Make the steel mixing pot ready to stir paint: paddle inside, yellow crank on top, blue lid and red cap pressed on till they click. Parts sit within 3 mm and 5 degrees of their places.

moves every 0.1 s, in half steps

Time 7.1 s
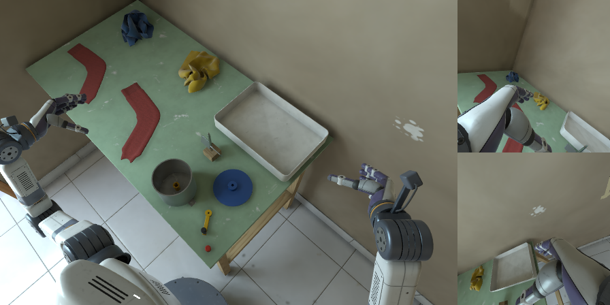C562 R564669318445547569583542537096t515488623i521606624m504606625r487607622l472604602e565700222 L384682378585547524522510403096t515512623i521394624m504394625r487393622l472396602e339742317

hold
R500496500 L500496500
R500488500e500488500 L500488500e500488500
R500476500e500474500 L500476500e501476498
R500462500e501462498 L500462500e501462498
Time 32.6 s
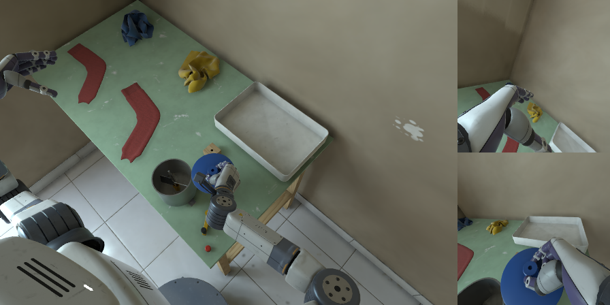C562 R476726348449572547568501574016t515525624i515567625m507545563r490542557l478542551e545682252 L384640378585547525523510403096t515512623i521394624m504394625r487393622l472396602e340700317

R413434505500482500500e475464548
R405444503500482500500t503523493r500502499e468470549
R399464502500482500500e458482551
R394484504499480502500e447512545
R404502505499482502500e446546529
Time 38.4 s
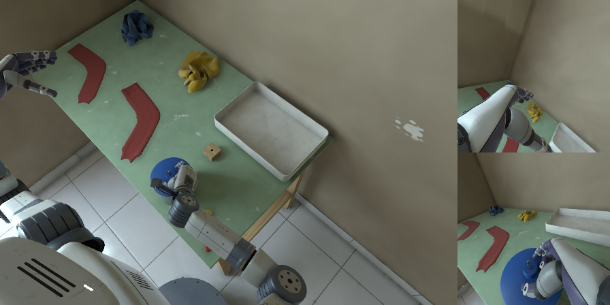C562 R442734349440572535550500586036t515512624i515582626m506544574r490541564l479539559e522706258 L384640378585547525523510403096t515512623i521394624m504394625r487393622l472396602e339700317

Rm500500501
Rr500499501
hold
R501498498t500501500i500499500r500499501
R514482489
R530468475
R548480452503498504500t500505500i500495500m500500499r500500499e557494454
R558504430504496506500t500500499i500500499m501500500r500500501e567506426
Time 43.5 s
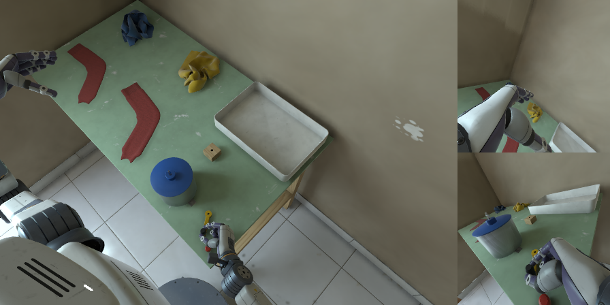C562 R468758307426558534542501591007t515529624i516558626m506544573r490540565l479539559e541716203 L384640378585547525522510403096t515512623i521394624m504394625r487393622l472396602e339700317

Rt502519494i503483493m500500497
Rt502520494i503482493m500500497r500500497
Rm500500497r500500497l500500498
Rm500500497l500500498
Rm500500497r500500497l500500498
Rm500500497r500500497l500501498
R499494502
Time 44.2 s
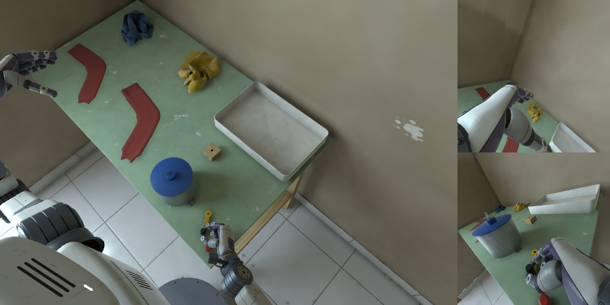C562 R468758307426558534542501591006t515530624i516558626m507544567r490540560l479540554e541716203 L384640378585547525522510403096t515512623i521394624m504394625r487393622l472396602e339700317

R493466505500502500500m500500497r500501498l500501498
R483432512500504500500
R472406522500504500500e511486541
R464396529500506500500m500501498r500501498l500501499e507486559
R458392533500506500500e498490572
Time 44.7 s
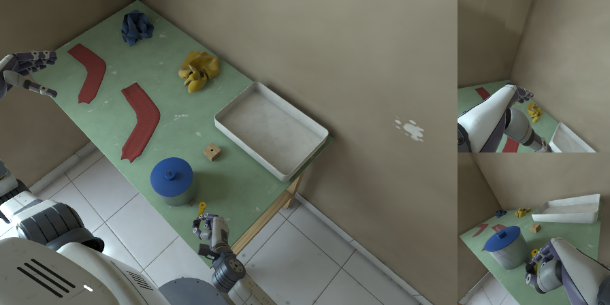C562 R463741311427557537545501589006t515530624i516558626m507544564r490541557l478541552e543713211 L384640378585547525523510403096t515512623i521394624m504394625r487393622l472396602e339699317

R454396536500508500500e488496581
R445402540500508500500r499502499e473500593
R435414547500508500500e455504603
R424436557500508500500e435510606
R419458563501508498500e421512600
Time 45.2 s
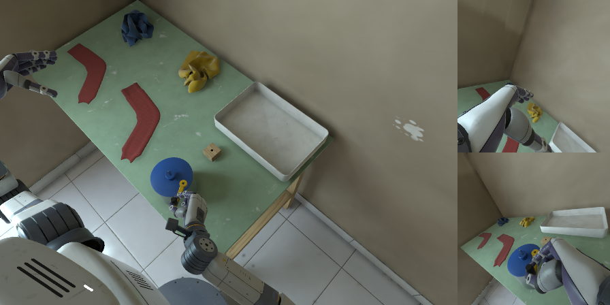C562 R448718323429557541552501586007t515530624i516558626m507545563r490543556l478542551e534714235 L384640378585547525523510403096t515512623i521394624m504394625r487393622l472396602e339700317

R427478556503508499500e424512579
R444496542502506501500e439508553
R469502523
R489500508500502500500
hold
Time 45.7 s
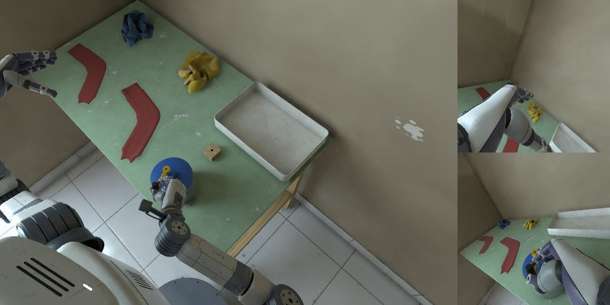C562 R436715332431557545555501584007t515530624i516558626m507545563r490543556l478542551e521715247 L383640378585547524523510403096t515512623i521394624m504394625r487393622l472396602e339699317

hold
hold
R503508504496498503500
R505514507496498505500
R506518505496498505500
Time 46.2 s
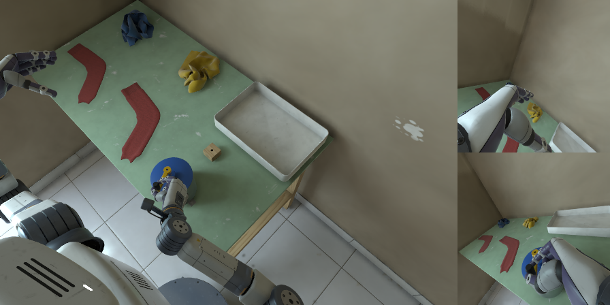C562 R436717333430557543555503584007t515530624i516558626m507545563r490543556l478542551e522715247 L383640378585547525523510403096t515512623i521394624m504394625r487393622l472396602e339700317

R502518501
R500516500
R500516500
R500516500504500497500
R499518497506500496500
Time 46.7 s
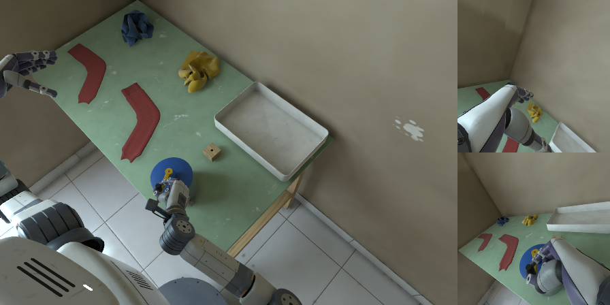C562 R437721333430557543554504584007t515530624i516558626m507545563r490543556l478542551e522717245 L383640378585547525523510403096t515512623i521394624m504394625r487393622l472396602e339700317

R499516497507500499500
R499516497504500500500
Re502500496
hold
hold
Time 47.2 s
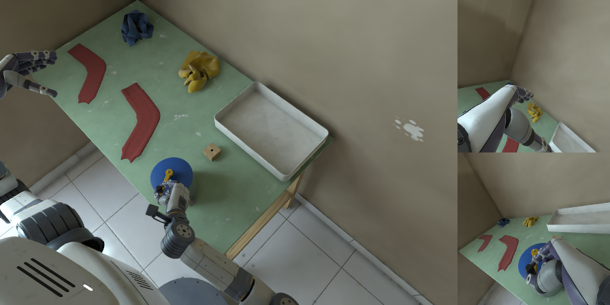C562 R437724333430556545554500584007t515530624i516558626m507545563r490543556l478542551e521718243 L384640378585547525522510403096t515512623i521394624m504394625r487393622l472396602e340699317

hold
R500500500t501510498i501491497
Rt500499500i500499500
Rt500498500i500502500
Rt500496500i499504500
Rt500491499i499513499m500500502r500499502l500499501
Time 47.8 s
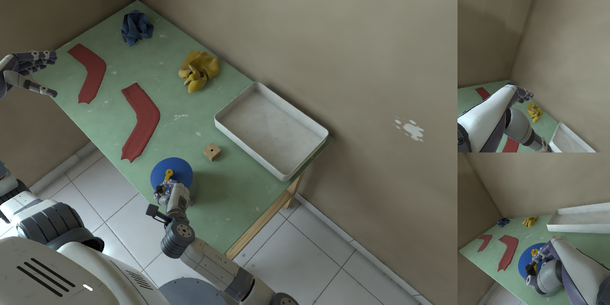C562 R437724333430556545554500584011t514527624i516560626m507545563r490543556l478542551e521718243 L384640378585547525523510403096t515512623i521394624m504394625r487393622l472396602e340699317

Rt501488500i500516499m500501504r501497503l500500503
Rt501493500i500512500m500499504r500498506l500499504
Rt500499500i500505500m500498508r500499504
Rm500498507l501498504
Ri500499500r500500502
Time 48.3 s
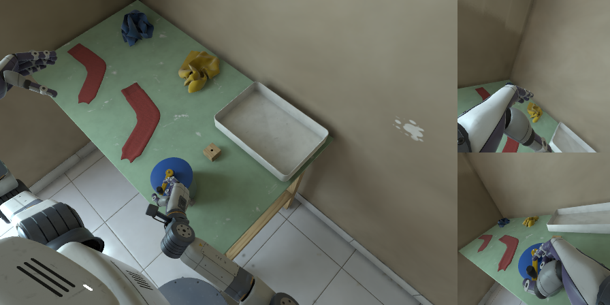C562 R437724333430556545554500584025t515519624i515575625m507543572r490540561l478540556e521718243 L384640378585547525522510403096t515512623i521394624m504394625r487393622l472396602e340699317

Rr500500502l501499503
Rm500500501r500500502
Rr500500502l500500502
Rr500500502
Rr500500502
R504498497
R521488484
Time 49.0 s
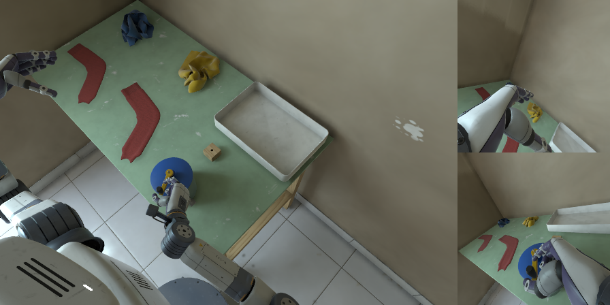C562 R437724332430556545554500584024t515520624i515574625m507543574r490540566l478539560e521718243 L383640378585547524523510403096t515512623i521394624m504394625r487393622l472396602e340699317

R541480466499500497500
R556502449497502496500e552492452
R564532437496502494500e556496429
R565554429496502494500e552500410
R564560427496500494500i500499500e548498401
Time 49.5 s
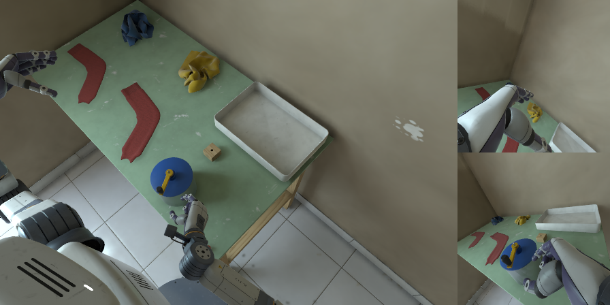C562 R452730318433560544555500583024t515520624i515574625m507543574r490540566l478539560e533717228 L384640378585547524522510403096t515512623i521394624m504394625r487393622l472396602e340700317

R563560428495500496500e544494399
R565560429494502495500e539488401
R563560430495502493500e534482401
R562560428496502494500i500499500e528478400
R563558430496502494500i499500500e523474402
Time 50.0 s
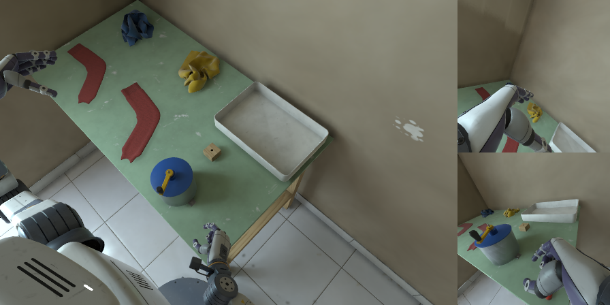C562 R469745299437565543557500582024t515520624i515573625m507543574r490540566l478539560e543714203 L384640378585547524522510403096t515512623i521394624m504394625r487393622l472396602e340700317

R562558432494502495500i499500500e517470409
R552550443495500496500i500501500e511472426
R538538458497500496500e507480448
R522522477
hold
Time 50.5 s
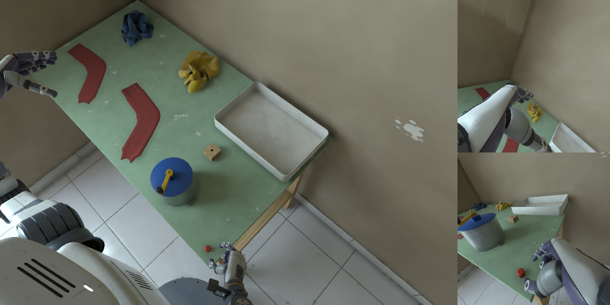C562 R479755288440568541557501582024t515519624i515574625m507543574r490540566l478539560e546708186 L384640378585547525522510403096t515512623i521394624m504394625r487393622l472396602e340700317

hold
hold
Ri500499500
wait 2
R489514510
R476526517
R471530519
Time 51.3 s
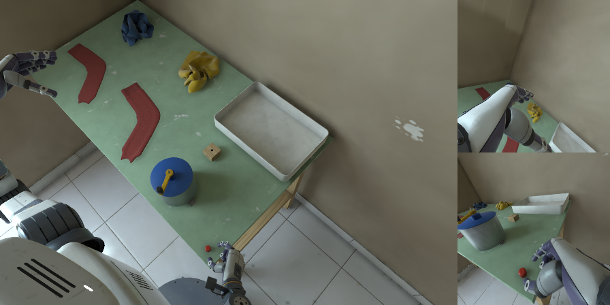C562 R477757290440568541557501582024t515519624i515573625m507543574r490540566l478539560e544711188 L384640378585547525523510403096t515512623i521394624m504394625r487393622l472396602e339700317

R474528516
R480524515
R481520511
hold
R496504503
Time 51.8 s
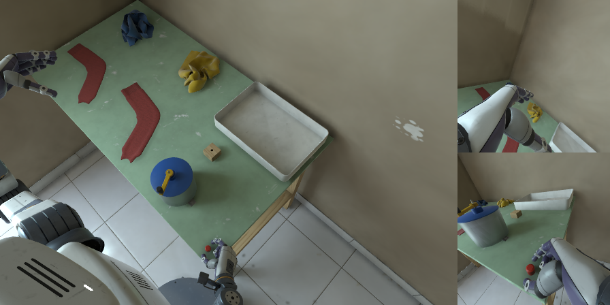C562 R472763293440568541557501582024t515519624i515573625m507543574r490540566l478539560e539716191 L384640378585547525523510403096t515512623i521394624m504394625r487393622l472396602e339699317

hold
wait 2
Rt500504500i500495500
hold
Rt500504500i500495500
Rt500504500i500495500
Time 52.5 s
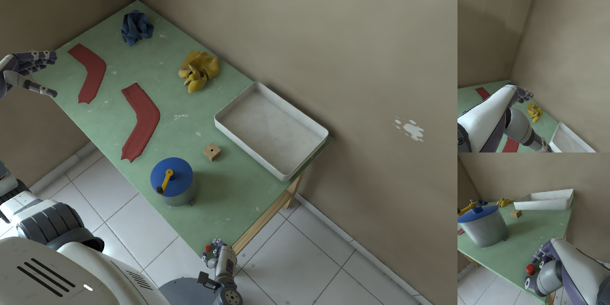C562 R472763293440568541557501582017t515523624i515568625m507543574r490540566l478539560e539717191 L384640378585547525522510403096t515512623i521394624m504394625r487393622l472396602e339700317

Ri500495500
Rt500503500i500495500
Rt500504500i500495500
Ri500495500
Rt500504500i500494500
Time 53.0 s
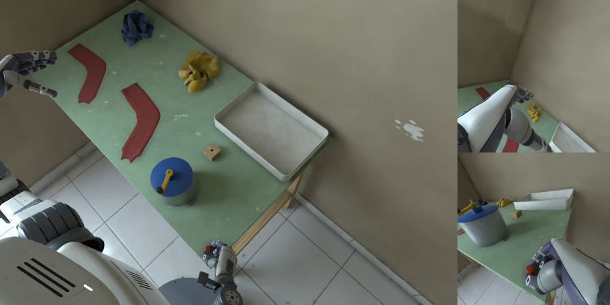C562 R472763293440568541557501582009t515528624i515561626m507543574r490540566l478539560e539717191 L384640378585547525522510403096t515512623i521394624m504394625r487393622l472396602e339700317

Rt500504500i501494500
Rt500506499i501493498
Rt502517495i503483493m500500498r500500498l501500498
Rt503527489i505474487m500500497r500500497
Rt503529488i505474487m500500497l501500497
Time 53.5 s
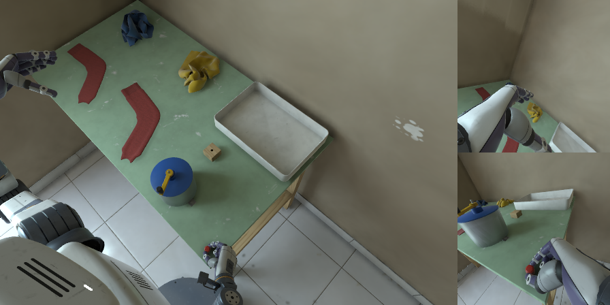C562 R472763293440568541557501582006t515530624i516558625m507543572r490540564l479539558e539717191 L384640378585547525523510403096t515512623i521394624m504394625r487393622l472396602e339700317

Rt503530488i505473487m500500497r500500497
R499496502m500500497r500500497l501500497
R494476513t505529489i505472486m500500497e511494523
R486452529500496500500m500500497r500500497l500500498
R477436549m500500497l500500498
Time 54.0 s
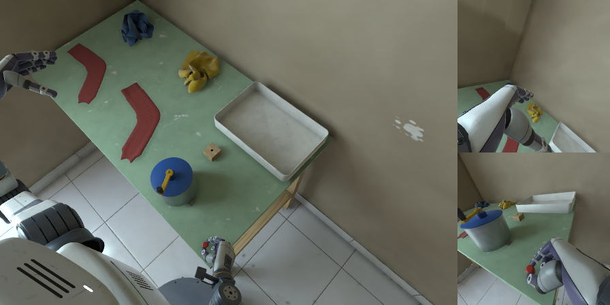C562 R470756297439568540556501583005t513531624i516558625m507543567r490540560l479539554e541716196 L384640378585547525523510403096t515512623i521394624m504394625r487393622l472396602e339700317

R469432565500494500500
R463434571500494500500t506529489m500500497r500501498l500501498e502494601
R462434575500492500500e500486606
R460436574500492500500e494484604
R462434575500494500500t506529488i505473487m500501498r500501499l500501499e489480601
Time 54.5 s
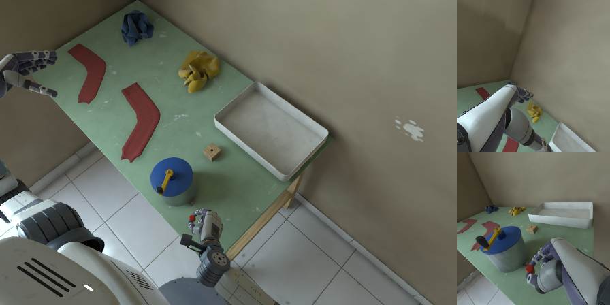C562 R460740315437568537551501586005t514531624i516558625m507544564r490541558l479540552e541713220 L384640378585547525523510403096t515512623i521394624m504394625r487393622l472396602e339699317

R463440573500494500500e484476599
R459442576500494500500e480472597
R457448579500494500500r499501499l500501499
R456450583500492500500
R455460585500492500500e463466586
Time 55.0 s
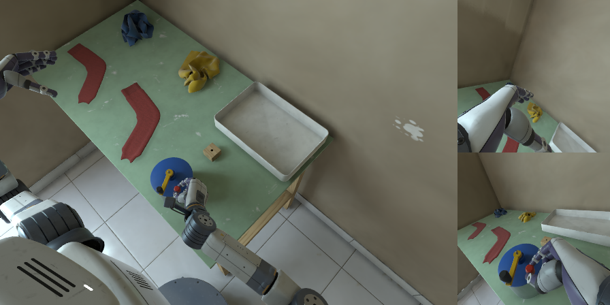C562 R449726336435568533546501589005t514531624i516558625m507545563r490542556l478542551e535707244 L384640378585547525523510403096t515512623i521394624m504394625r487393622l472396602e339700317

R457466584500494500500e461464581
R464478569500494500500
R473486551
R487494527
R496498509t506528489r500501500
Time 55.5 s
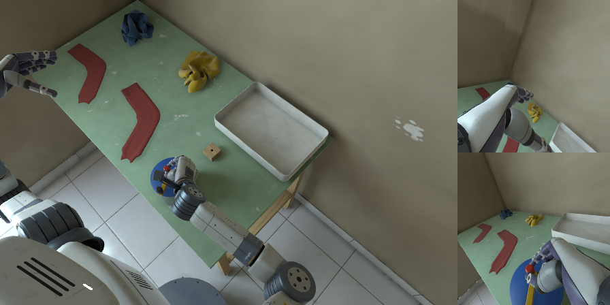C562 R442722349433568530542501591005t515531624i516558625m507545563r490542556l478542551e526701259 L383640378585547525523510403096t515512623i521394624m504394625r487393622l472396602e339700317

hold
hold
hold
R502508501498500499500
R504514502496500498500
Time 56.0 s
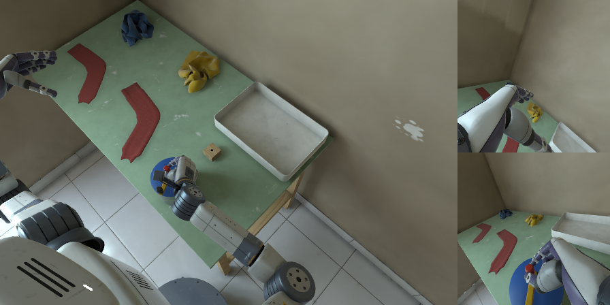C562 R442723349434569530543502590006t517531624i516558625m507545563r490543556l478542551e526701259 L383640378585547525522510403096t515512623i521394624m504394625r487393622l472396602e339700317

R503516504
R501514503
R500508500
hold
hold
hold
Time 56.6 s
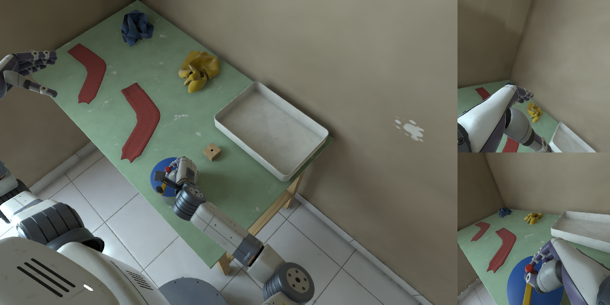C562 R442725349434569529543502590006t517531624i516558625m507545563r490543556l478542551e526701259 L384640378585547525522510403096t515512623i521394624m504394625r487393622l472396602e339700317

R500510500
R501518498501500498500
R501522498e500506496
R501522498501500498500e500504496
R503522499
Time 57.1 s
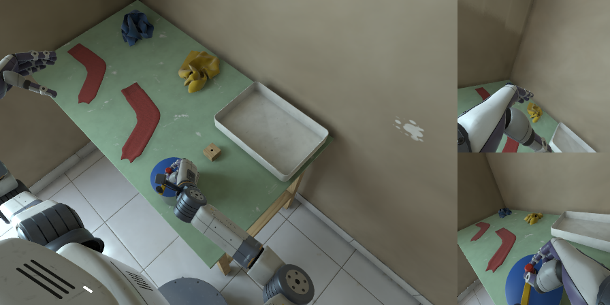C562 R442727349434569530542501591005t519531624i517558625m507545563r490543556l478542551e526702258 L384640378585547525522510403096t515512623i521394624m504394625r487393622l472396602e340699317

R500520500t501528488
hold
Rt498528489i505472486
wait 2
R499506502
R501496503
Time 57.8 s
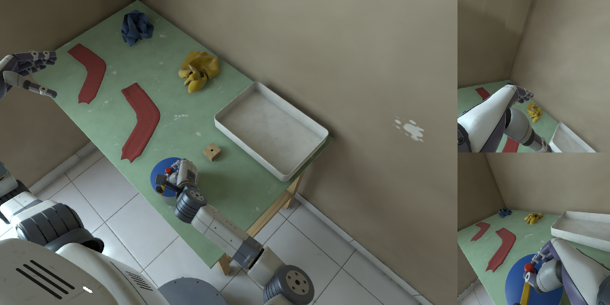C562 R442727349434569530542500591005t520531624i516558625m507545563r490543556l478542551e526703258 L384640377585547525523510403096t515512623i521394624m504394625r487393622l472396602e340700317

R499496502
hold
hold
hold
Rt500515496i503485495
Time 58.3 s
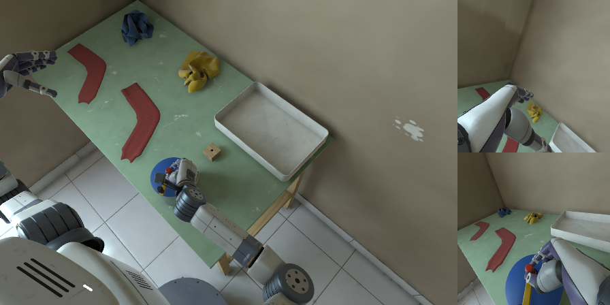C562 R442727349435570530543501590005t517531624i516558625m507545563r490543556l478542551e526702258 L384640378585547525522510403096t515512623i521394624m504394625r487393622l472396602e340699317

Rt501500500i500499500
R502498501t500498500i499502500
Rt500496500i499504500
R500500500t499491499i499512499m500500502r500499502l500499501
Rt499486499i500515499m500497504r500500504l501497503
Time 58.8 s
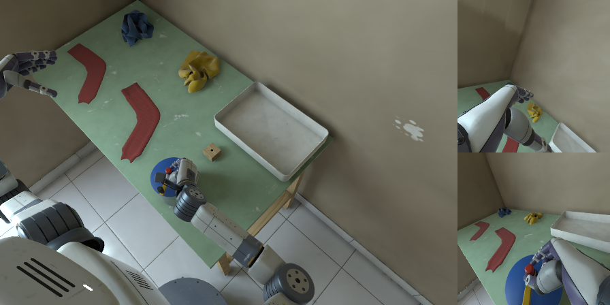C562 R443726349435570530543501591013t516526624i515564626m507545563r490543557l478542551e526702258 L384640378585547525522510403096t515512623i521394624m504394625r487393622l472396602e340699317

Rt499491500i500511500m499499507r500499504l500499504
Rt499498501m499500506r500497504l500499503
Rm500500506r500497504l500501504
Rm500500505r500499505l501499504
Rl501499504
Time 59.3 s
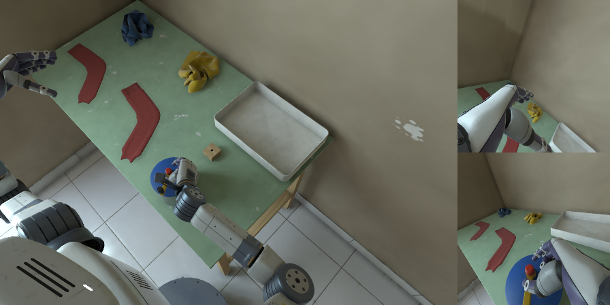C562 R442726349435570530543501591025t515519625i515575626m506543572r490540564l478540557e526702258 L384640378585547525522510403096t515512623i521394624m504394625r487393622l472396602e340699317

Rm500501502r500500502
Rr500500501
hold
hold
R514478494t500499500
R528454487t500496500i500504500
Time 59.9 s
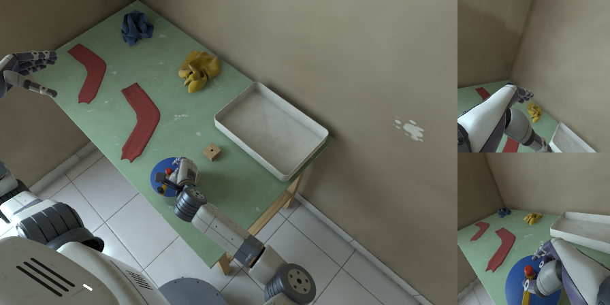C562 R444724348435570530543501590025t515519625i515575626m506544574r490540566l479539559e527701258 L383640378585547524523510403096t515512623i521394624m504394625r487393622l472396602e340699317

R542430482e546460493
R545420480t500495500i500505500e549450495
R545414480t500495500i500505500e550446493
R543418481t500495500e545450490
R535432483t500495500i500504500e536458491
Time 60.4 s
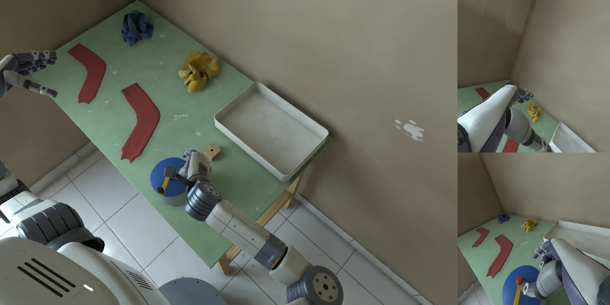C562 R454705344435570530543501590036t515512625i515582626m506544574r490540566l479539559e538690256 L384640378585547524522510403096t515512623i521394624m504394625r487393622l472396602e340700317

R527448486e527468491
R513474491
R505490498
hold
hold
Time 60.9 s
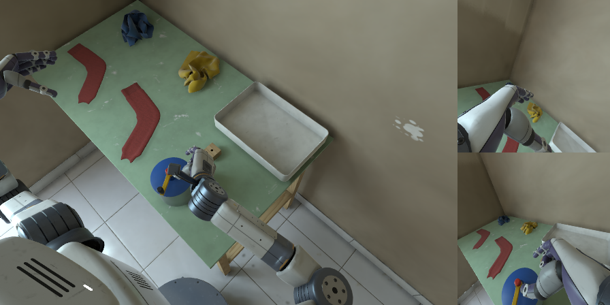C562 R458698342435570530543501590040t515509625i515584626m506544574r490540566l479539559e542686255 L384640378585547525523510403096t515512623i521394624m504394625r487393622l472396602e340699317

hold
hold
hold
hold
hold
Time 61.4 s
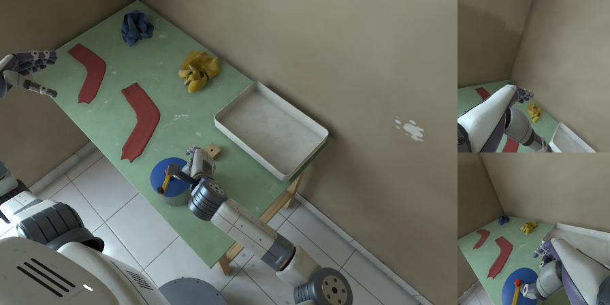C562 R458698342435570530543501591040t515509625i515584626m506544574r490540566l479539559e542686255 L384640378585547525522510403096t515512623i521394624m504394625r487393622l472396602e340699317

hold
hold
hold
hold
hold
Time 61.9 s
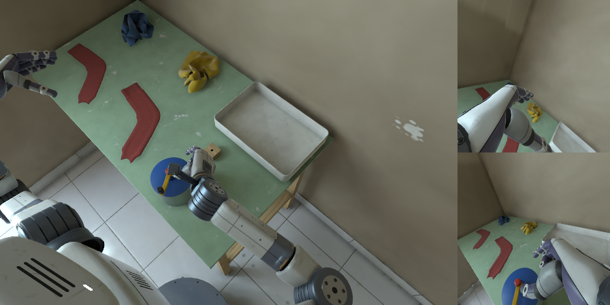C562 R458698342435570530543501591040t515509625i515584626m506544574r490540566l479539559e542686255 L384640378585547525522510403096t515512623i521394624m504394625r487393622l472396602e340699317

done
